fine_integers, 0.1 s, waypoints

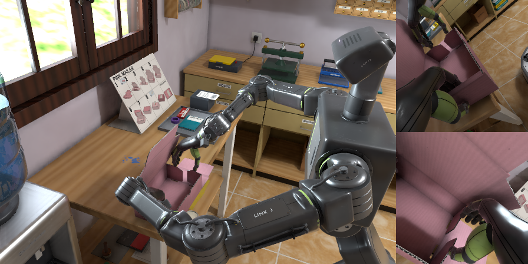R 510 -110 904, 2 6 -100, 100 -4 2, 61, tips 15 11 124, 21 88 125, 4 86 125, -12 88 121, -27 89 109. L 534 123 856, 1 -4 -100, 10 99 -4, 12, tips 15 -37 122, 21 -64 125, 4 -65 124, -13 -72 121, -28 -65 109. Base. Camera 219 821 1644, 22 -83 -52, -96 -29 5
50965,-10975,90423,-22459,-21591,-876,6138,1543,1053,12414,2099,8788,12522,400,8596,12547,-1239,8786,12149,-2731,8945,10913,53441,12309,85557,1584,31293,-575,1191,1522,-3729,12179,2113,-6365,12471,385,-6476,12400,-1254,-7170,12093,-2763,-6516,10880,0,0,0

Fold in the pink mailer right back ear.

50820,-11160,89631,-22489,-21594,-678,6358,1521,819,12455,2106,8541,12586,406,8555,12542,-1243,8765,12149,-2742,8886,10869,53487,12211,85406,1614,31310,-673,0,1631,-4561,11894,2014,-5865,12371,386,-6259,12343,-1256,-7124,12085,-2763,-6316,10880,13,23,-1
